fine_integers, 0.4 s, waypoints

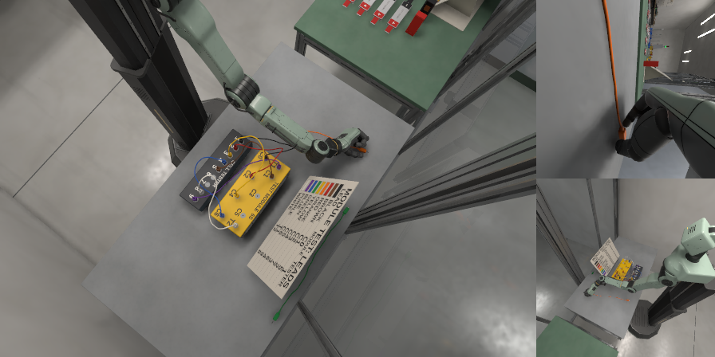R 769 -54 14, 79 -4 -61, 8 100 4, 15, tips 17 33 149, 20 81 150, 8 52 90, -14 48 80. Base. Camera 518 -562 1289, -6 21 -98, 96 29 0
76923,-5373,1377,1063,22218,18,1482,1676,3296,14873,2004,8132,14974,826,5245,9010,-1352,4804,7984,0,0,0

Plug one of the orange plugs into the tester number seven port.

76882,-5329,1084,1078,22360,12,494,1903,4048,14875,2012,7543,14995,819,5237,8991,-1354,4803,7993,5,0,-13
